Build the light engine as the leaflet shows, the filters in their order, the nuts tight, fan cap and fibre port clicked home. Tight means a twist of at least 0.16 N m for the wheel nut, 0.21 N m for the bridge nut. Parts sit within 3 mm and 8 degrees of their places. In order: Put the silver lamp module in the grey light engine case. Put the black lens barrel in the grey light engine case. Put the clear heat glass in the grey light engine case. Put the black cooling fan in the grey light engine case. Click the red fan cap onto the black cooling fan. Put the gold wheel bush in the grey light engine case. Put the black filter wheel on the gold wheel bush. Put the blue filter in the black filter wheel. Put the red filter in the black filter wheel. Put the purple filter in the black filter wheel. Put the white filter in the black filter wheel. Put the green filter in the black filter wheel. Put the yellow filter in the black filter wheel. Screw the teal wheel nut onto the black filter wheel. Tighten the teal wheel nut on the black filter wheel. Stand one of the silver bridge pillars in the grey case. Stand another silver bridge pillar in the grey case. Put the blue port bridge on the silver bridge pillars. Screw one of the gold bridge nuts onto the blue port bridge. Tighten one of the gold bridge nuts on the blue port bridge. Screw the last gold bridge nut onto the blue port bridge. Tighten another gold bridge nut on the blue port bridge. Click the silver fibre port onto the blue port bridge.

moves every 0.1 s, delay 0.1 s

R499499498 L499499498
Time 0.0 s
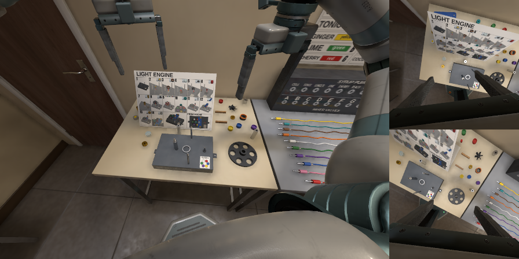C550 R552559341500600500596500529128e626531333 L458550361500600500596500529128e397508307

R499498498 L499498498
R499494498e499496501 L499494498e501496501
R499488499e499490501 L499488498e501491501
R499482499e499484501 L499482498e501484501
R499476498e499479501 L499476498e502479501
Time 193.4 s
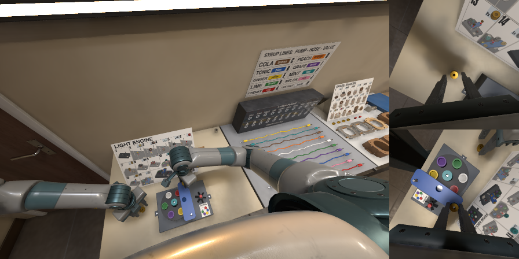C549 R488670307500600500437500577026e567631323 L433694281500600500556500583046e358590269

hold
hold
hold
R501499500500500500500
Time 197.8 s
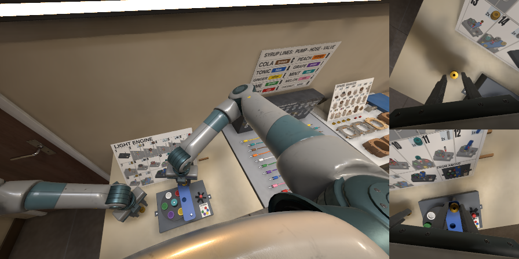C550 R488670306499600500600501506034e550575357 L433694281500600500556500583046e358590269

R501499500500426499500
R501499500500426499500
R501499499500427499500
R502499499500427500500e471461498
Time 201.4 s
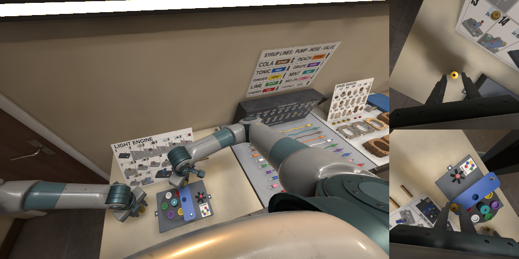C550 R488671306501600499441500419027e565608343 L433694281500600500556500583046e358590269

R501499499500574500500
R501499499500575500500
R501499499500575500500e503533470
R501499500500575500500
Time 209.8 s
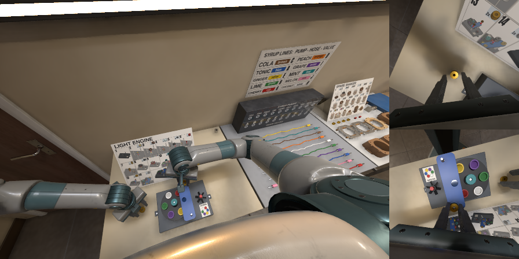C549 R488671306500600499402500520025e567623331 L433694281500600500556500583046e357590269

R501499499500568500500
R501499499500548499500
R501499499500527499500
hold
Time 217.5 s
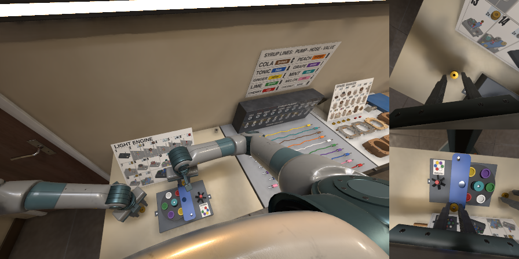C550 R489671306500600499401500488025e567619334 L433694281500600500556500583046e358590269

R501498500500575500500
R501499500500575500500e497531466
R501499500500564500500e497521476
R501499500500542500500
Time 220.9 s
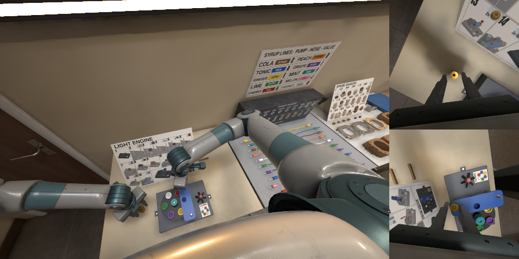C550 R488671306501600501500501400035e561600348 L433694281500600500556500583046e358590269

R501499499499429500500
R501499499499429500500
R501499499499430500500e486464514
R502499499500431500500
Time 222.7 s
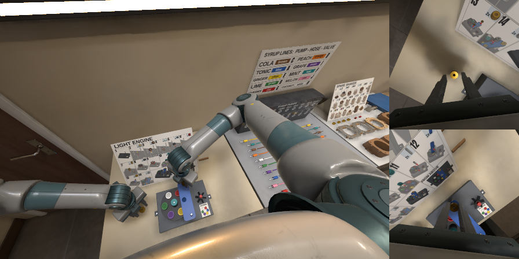C550 R488670306500600501578500438025e556586354 L433694281500600500556500583046e357590269

R501499500500568500500
R501499500500568500500e514530485
R501499500500568500500
R500499500500568500500
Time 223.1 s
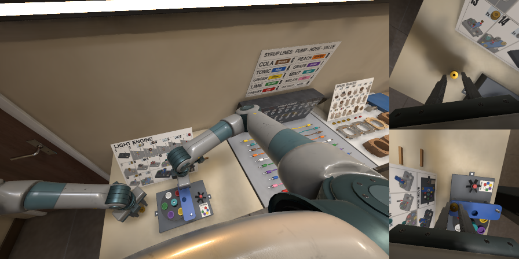C550 R488670306501600500514500401025e560597349 L433694281500600500556500583046e357590269

R501499500500568500500
R501499500500568500500e510529481
R501499500500568500500
R501499500501568500500
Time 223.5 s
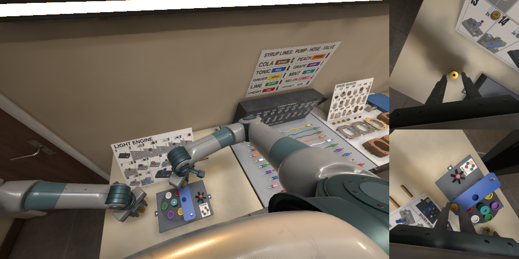C550 R488671306501600500451500413025e564607344 L433694281500600500556500583046e357590269

R501498500501568500500
R501498501501568500500
R501498501501567500500
R501498500501566500500e502519484
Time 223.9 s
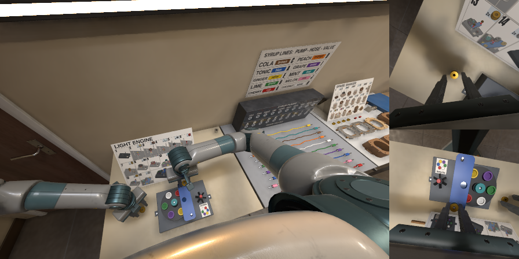C550 R488671306500600499402500479025e566618336 L433694281500600500556500583046e358590269

R501498500501567500500e501515486
R501498500501568500500
R501500499500484500490e500497502
R500500498499462500490
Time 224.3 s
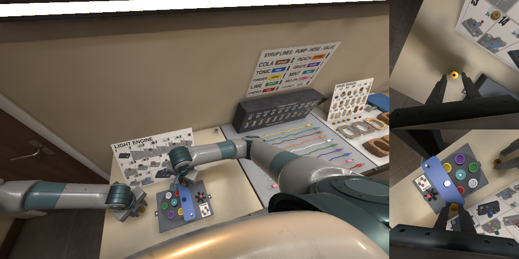C550 R489671307500600500409500541027e567624330 L433694281500600500556500583046e358590269

hold
hold
hold
R501500499500501500500e500495506
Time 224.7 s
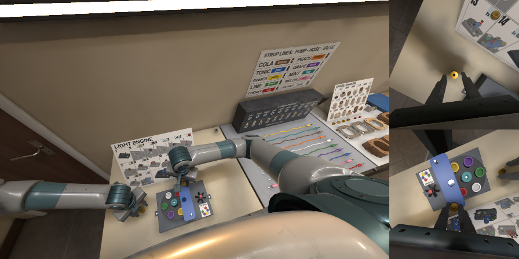C550 R488671306500600499402501522025e567623332 L433694281500600500556500583046e358590269

R501500499500506500500e500490510
R501500499500511500500e500486513
R501500499500513500500e499484514
R501499499500500500500e500500500
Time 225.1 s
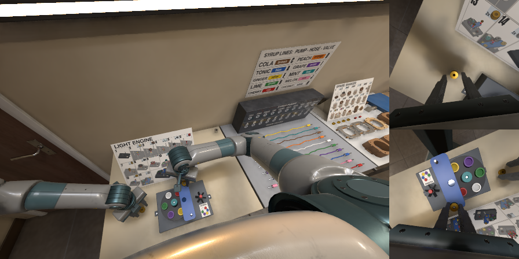C550 R488671306500600499403500525025e567620334 L433694281500600500556500583046e357590269

hold
hold
hold
hold
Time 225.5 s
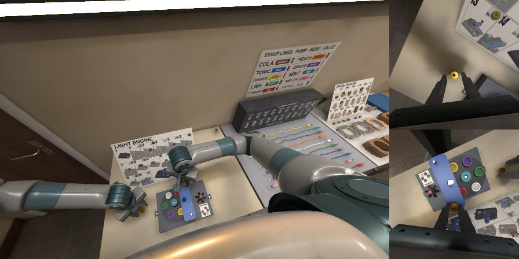C550 R488671306500600499403501526025e567620334 L433694281500600500556500583046e358590269

L500504500
L499509500
L499512500
L500512500
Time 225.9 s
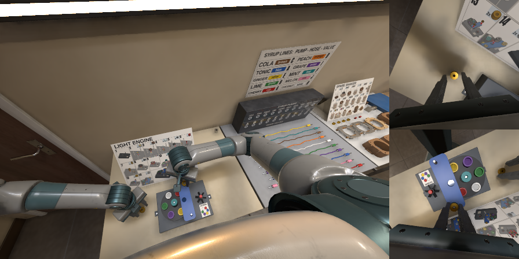C550 R488671306500600499403501525025e567620334 L432695281500600500556500583046e358591269

L501509500
L501506500
L501503500
hold
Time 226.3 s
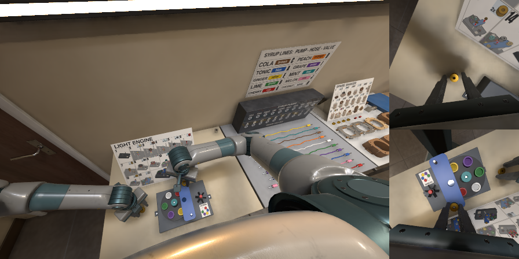C550 R488671306500600499403501525025e567620334 L432699281500600499556500583046e359593268

hold
L501500499500500500473
hold
L501499499
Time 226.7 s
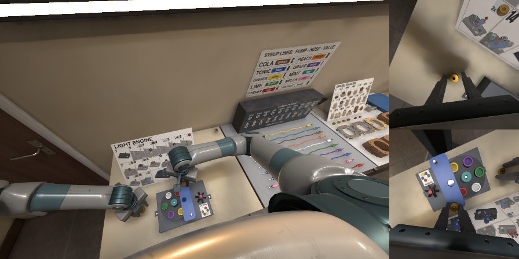C550 R488671306500600499403501525025e567620334 L432699281500600500556500583041e359593268

hold
R501499499500499500514 L501498499
R501499499500499500510 L501491499
R501498499 L501481499500500500490
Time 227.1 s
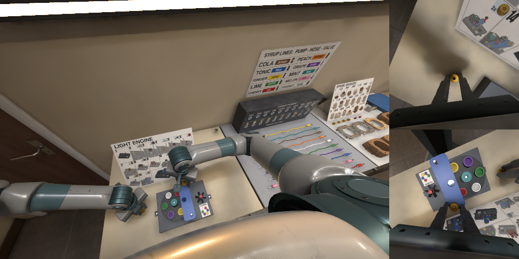C550 R488671306500600499403501524039e567620334 L432699281500600499556500583026e359593268

R501491500e498489509 L503466499500498500500
R502484501500498500500e497478518 L507453500500496500500
R505483508500493500500e502466526 L518447501500492500500
R510487516500486500500e509459529 L529447501500488501500
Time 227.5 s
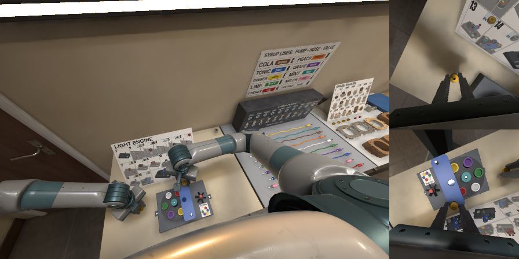C550 R489668307500600499403500523035e566617336 L433689281501600500554500584026e357589269

R514494523500480500500e517461525 L542452501500483501500
R516499528500476500500 L551457500500479501500
R516502529499475501500 L559465497500477500500e545519545
R516503529499474501500 L563471494500476500500
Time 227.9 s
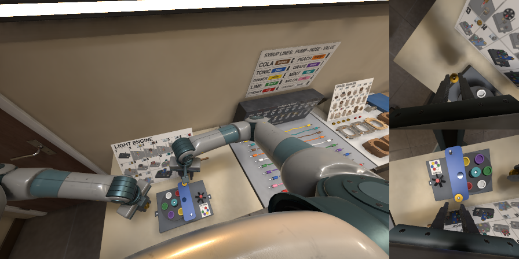C550 R492666314501600500400501501035e570606344 L446674282500600500537500593026e362588277

R516504529500474501500 L566477490500476500500
R516505529500474500500 L567481487500476500500
R516505529500474500500 L568484485500476500500
R516505529500474500503 L569486484500475500500e578529534
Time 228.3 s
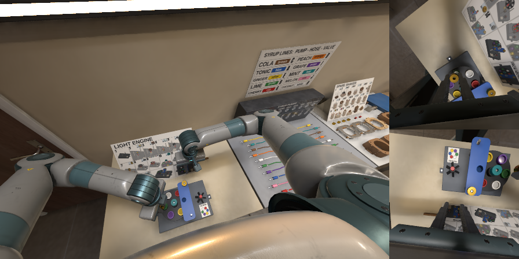C550 R497668323500600499404500472035e577599346 L467666279500600500511500599026e381598292

R516504530501474501500 L568488484500475500500e582510539
R516504530501474501500 L566490484500477499500e582493542
R516504529500474501500 L556493486500480499500e569491532
R515504529500474500500 L544497489500484499500e554491523
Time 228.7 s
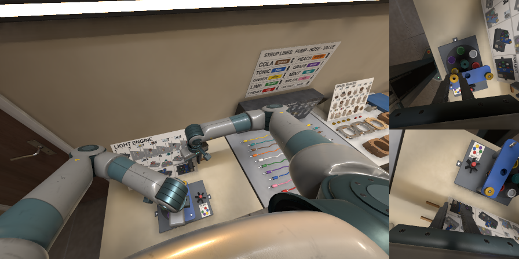C550 R502670333500600499416500446038e584593348 L488663275500600500484500599026e407604304

R514504528500474500500 L527503492e533490515
R514505528501474500500 L513509495e516492508
R514505528500474500500 L504509496500498499500
R514505528500474500500 L501506498
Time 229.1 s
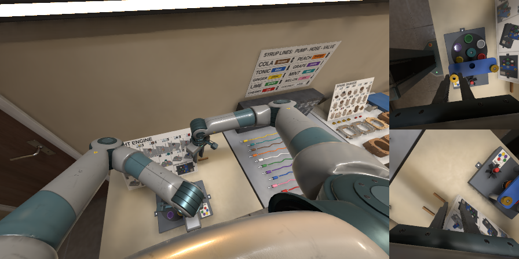C550 R506671341500600499432499426038e588588348 L497663272500600500474500597026e422602310

R515505528500474500500
R515505528500474501500
R515504528501474501500
R515504529501474500503e507487502
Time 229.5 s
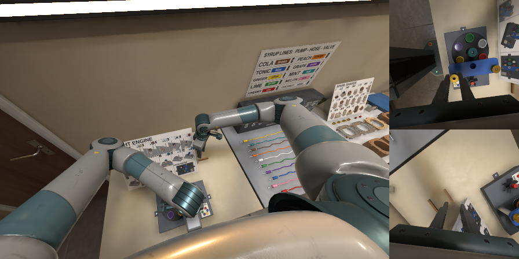C550 R511673352500600499460499409038e592584348 L498665272501600500473501596026e422602310

R515504529501474500500e505488502
R514504529500474500500e504489502
R514503530500474500500e505490501
R515504529500474500500e503492501
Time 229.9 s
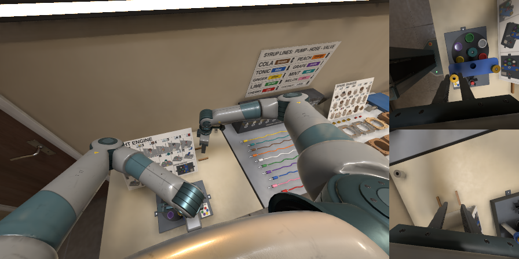C550 R516675362500600499488499401041e595580349 L498665272501600500473501596026e422602310

R515504529501474500500e502494501
R514504529501474500500e502494501
R514504529501474500500e499495502
R513504528500474500500
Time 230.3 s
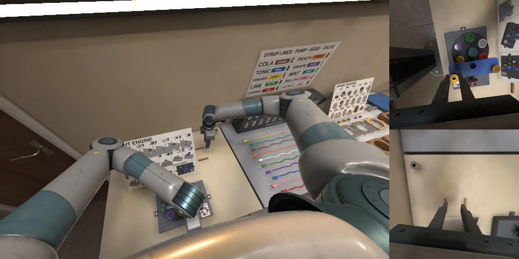C550 R521677372500600499517499401041e596578349 L497665272501600500473501596026e422602310

R514505528500474500500
R514505529500474500500
R515504529501474500500
R515503529501474500507
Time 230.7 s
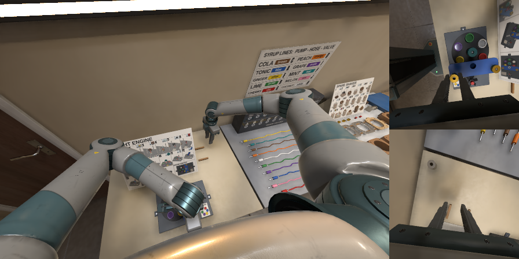C550 R525679381500600499544499410041e596576349 L498665272501600500473501596026e422602310

R514504529501474500500
R514505529501474500500
R514505529500474500500
R515504529500474500500
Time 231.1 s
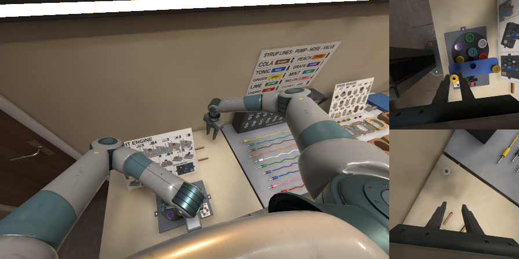C550 R530681391500600499568499427048e595576350 L497665272501600500473501596026e422602310

R515504529501474500500
R515504529501474500500
R514504529501474500500
R514504529501474500500
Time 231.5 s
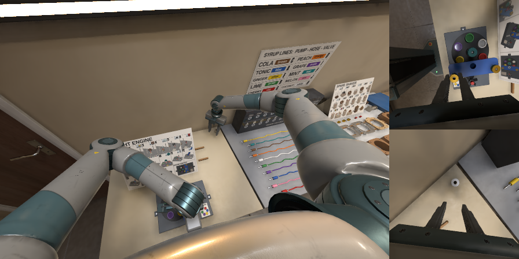C550 R535682400500600499586499449048e593577350 L497665272501600500473501596026e422602310

R514504528501474500500
R514505527501474500500
R514507526500475500500
R513510524500477500500
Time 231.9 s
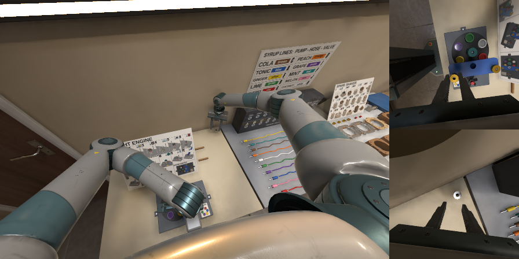C550 R540684410500600500597500476048e589578351 L497665272501600500473501596026e422602310

R510514517501483500500
R506517509
R502514503
hold
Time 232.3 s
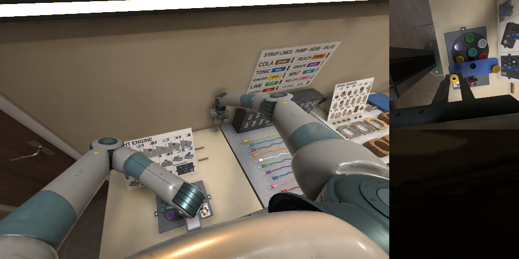C550 R543689416500600499600500494048e584582351 L498665272501600500473501596026e422602310

hold
hold
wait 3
R498498498 L498500498
R498497497 L497500498
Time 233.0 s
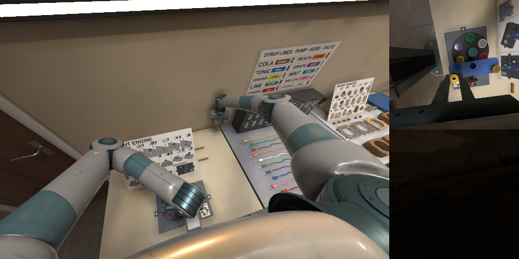C550 R543691416500600500600500494048e583584351 L498665272501600500473501596026e422602310

hold
hold
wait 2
L499502499
L499505499
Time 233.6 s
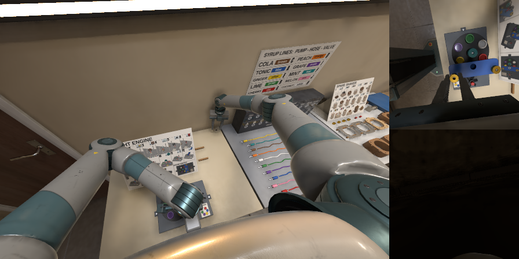C550 R543691416500600500600500494048e583583351 L497665272501600500473501596026e421602309

L499507499
L499508499
L499508498
L498508498
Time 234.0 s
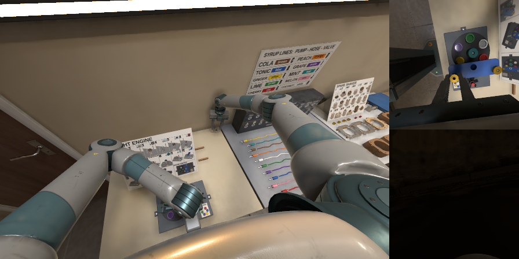C550 R543691416500600500600500494048e583583351 L497667272501600500473501596026e421603309

L498506499
hold
hold
hold
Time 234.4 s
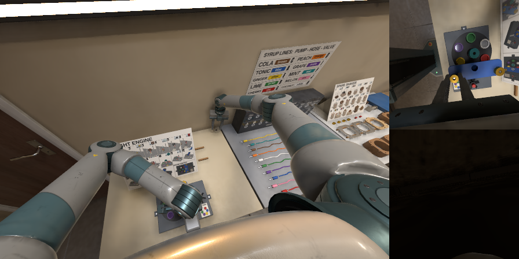C550 R542691416500600500600500494048e583583351 L497670272501600499473501596025e420604308

R499499499 L499500499501521501500
L500500499501542501500
L500500499501560500500
L500500499500566500500e519453526
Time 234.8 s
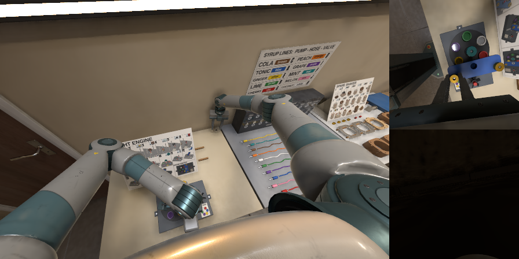C550 R542691416500600500600500494048e583583351 L497670272501600500490501600025e422601310

L499500498500568500500
L499500498500569500500
L499500497500569500500
L499500497500570500500e528452517
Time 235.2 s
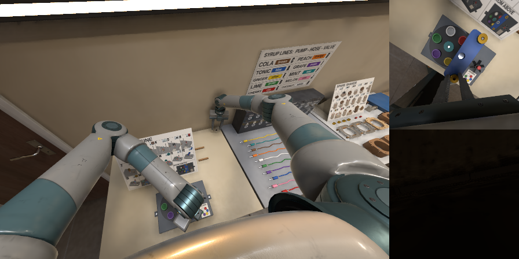C550 R543691416500600500600500494048e583583351 L497670272500600500560500580025e428587318

L499500497500570500500
L498500497500569500500
L498500496500568500500e523466508
L497501496500567501500e515479505
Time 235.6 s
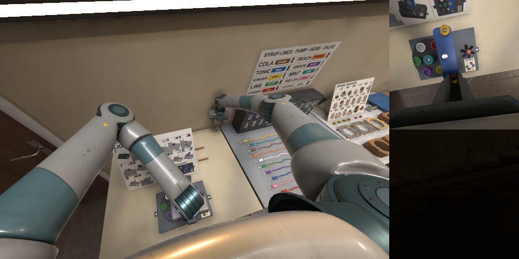C550 R542691415500600500600500494048e583583351 L497670272500600500599500515025e437572323

L497500496500567501500e509489502
L496500496500566501500e503495501
L496500496500566501500e501497501
L495500497501566501500e497502500
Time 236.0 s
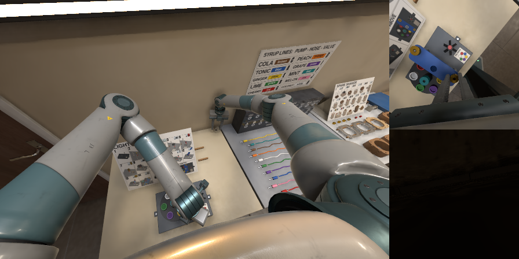C550 R542691415500600500600500494048e583583351 L497670272500600500583500444025e441566324

L495500497501566501500e499500500
L494500497500566501500e500497500
L494500497500567501500e510484502
L495500498501568501500e524470503
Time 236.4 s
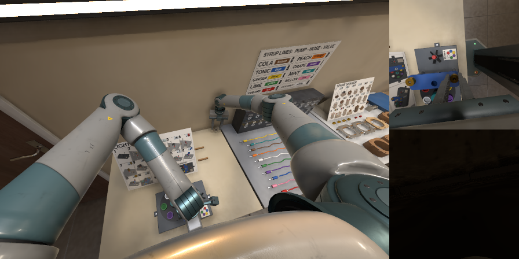C550 R542691416500600500600500494048e582583351 L497670272501600500524500403025e441567324

L495500498501569501500
L495500499501569501500
L495500499501555501500
L495500499501535501500
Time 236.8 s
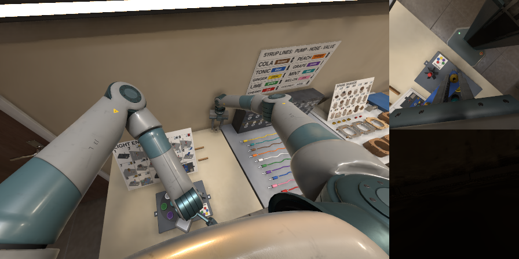C550 R542691416500600500600500494048e582583351 L497670272501600500450500413025e450556325

L495500500
hold
hold
hold
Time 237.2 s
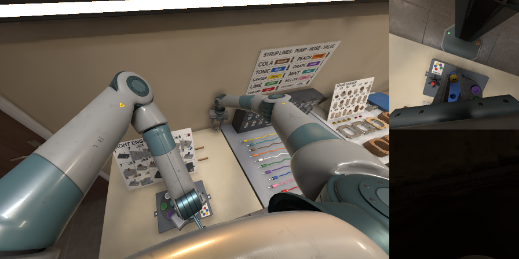C550 R542691416500600500600500494048e582583351 L497670272501600499426500432025e456550325

L499499499500500500500
hold
hold
hold
L499499499500500500500
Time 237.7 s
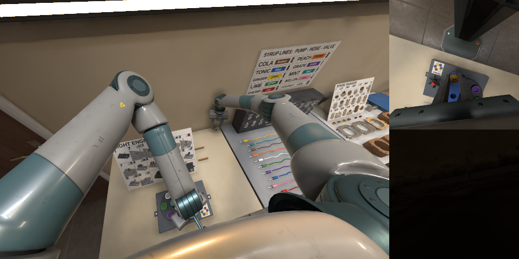C550 R542691416500600500600500494048e583583351 L497670271501600499426500433025e457550325

hold
hold
hold
L499499499500500500500
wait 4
L499499499500500500515
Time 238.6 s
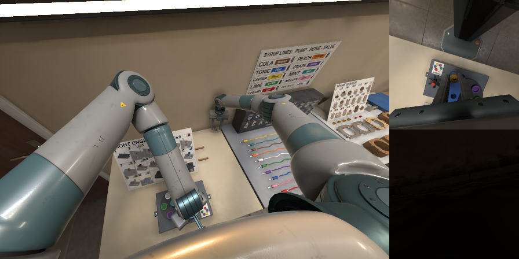C550 R542691416500600500600500494048e583583351 L498670271501600499425500434025e457550325

L499499499500500500510
hold
L500500498
L499500499501486501500e487514501
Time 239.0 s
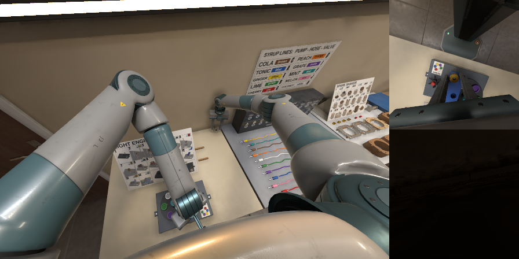C550 R542691416500600500600500494048e583583351 L498669272501600499425500434035e457550325

L497500500501465501500
L496499500501446501500
L496499499501434501500
L497500498501429500500
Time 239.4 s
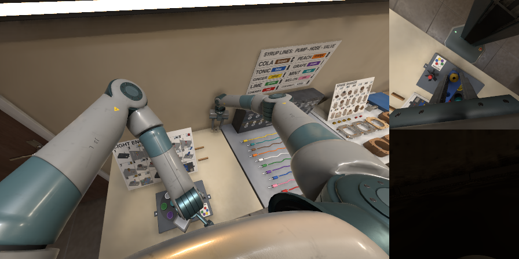C550 R542690416500600500600500494048e583583351 L497669272500600500455500410035e450556325

L498500498500427500500
L499500498500427500500
L500500499500426500500
L500500499500426500500
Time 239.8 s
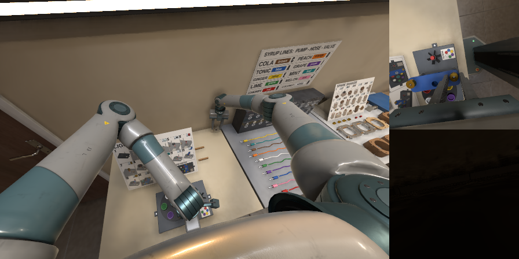C550 R542690416500600500600500494048e583583351 L497669272500600500534500406035e438572323

L499500499500426500500
L499500499500426500500
L498500499500426501500
L498500499500426501500
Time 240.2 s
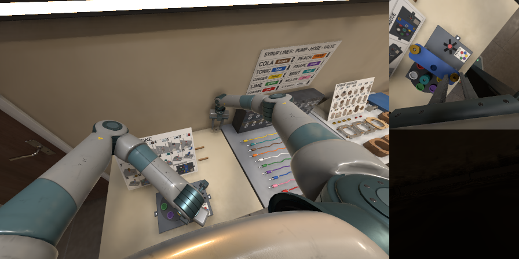C550 R542690416500600500600500494048e584583351 L497669272500600499592500461035e428588317

L499500498501427501500
L499499498501427500500e481548467
L499499498501427500500
L499499498501426500500
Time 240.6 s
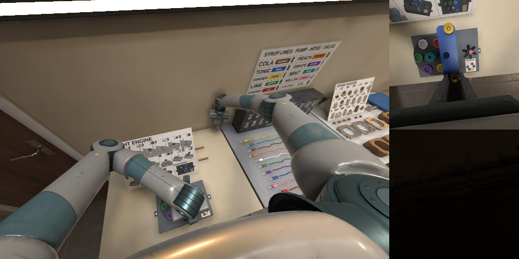C550 R542690416500600500600500494048e583583351 L497669272500600499591501540035e422604309

L499500498501426500500
L499500499501426500500
L499500499501426500500
L499500499500426500500
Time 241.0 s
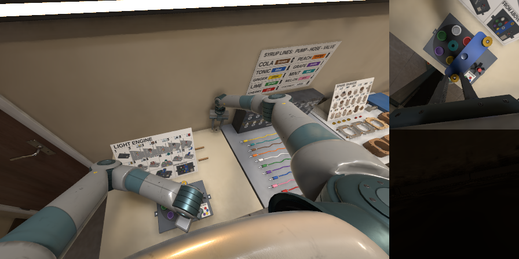C550 R542690416500600500600500494048e583583351 L497669272500600499533501595035e418619296

L499500499500426500500
L499500499501426501500e503526469
L499500499501426501500e502514483
L500500499501427501500e500504495
